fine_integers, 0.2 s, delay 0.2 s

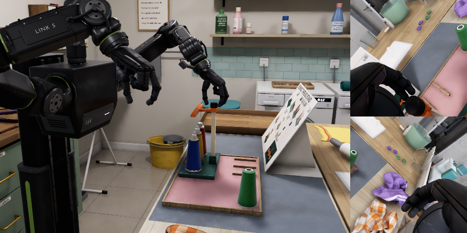R 438 -323 347, 1 -8 -100, 100 9 0, 34, tips 13 16 104, 20 63 106, 5 63 105, -8 34 55, -18 33 50. L 494 141 249, -2 0 -100, -99 13 2, 36, tips 13 -15 104, 20 -63 105, 5 -64 105, -8 -33 54, -18 -32 48. Base. Camera 766 -1007 500, -33 91 -25, 94 34 0
43808,-32319,34650,20808,22744,-775,3383,1279,1621,10450,2026,6262,10579,550,6266,10540,-810,3361,5541,-1800,3299,4971,49394,14057,24886,20590,-23489,-239,3568,1267,-1521,10419,1983,-6333,10528,545,-6365,10522,-847,-3344,5400,-1765,-3233,4815,0,0,0

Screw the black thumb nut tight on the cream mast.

43835,-32384,34608,20816,22754,-752,3385,1264,1586,10429,1958,6215,10511,557,6310,10536,-814,3378,5517,-1785,3300,4974,49566,14024,24958,29615,-10411,-61,3600,1248,-1500,10419,1982,-6345,10527,553,-6376,10518,-844,-3366,5531,-1786,-3238,4966,1,1,0
